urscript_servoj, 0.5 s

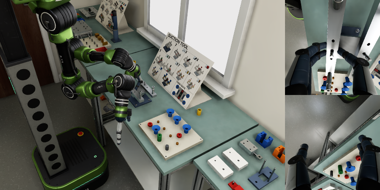R joints 64 -5 126 -38 -102 -123, 175 -559 84, 0 0 -100, 71 71 0, 126, tips 0 -75 146, 12 74 147, -12 74 147. L joints -67 36 69 -34 -86 -121, 374 -332 90, -3 1 -100, 100 -7 -3, 22, tips 0 19 144, 12 -20 146, -12 -20 146. Torso joints 620. Base. Camera -211 -1302 970, 43 64 -63, 83 -56 -1
servoj([1.1085, -0.0854, 2.1954, -0.6702, -1.7866, -2.1515]) # right
rq_move(0) # right
set_thumb([0.000, -0.075, 0.146]) # right
set_index([0.012, 0.074, 0.147]) # right
set_middle([-0.012, 0.074, 0.147]) # right
servoj([-1.1748, 0.6353, 1.2015, -0.5874, -1.5085, -2.1043]) # left
rq_move(210) # left
set_thumb([0.000, 0.019, 0.144]) # left
set_index([0.012, -0.020, 0.146]) # left
set_middle([-0.012, -0.020, 0.146]) # left
set_torso([0.620])
set_base([0.000, 0.000, 0.0000])

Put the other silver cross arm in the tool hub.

servoj([1.1081, -0.0843, 2.1939, -0.6706, -1.7869, -2.1514]) # right
servoj([-1.1753, 0.6349, 1.1968, -0.5871, -1.5049, -2.1011]) # left
rq_move(174) # left
set_thumb([0.000, 0.030, 0.145]) # left
set_index([0.012, -0.028, 0.146]) # left
set_middle([-0.012, -0.028, 0.146]) # left
set_base([0.000, 0.000, 0.0001])
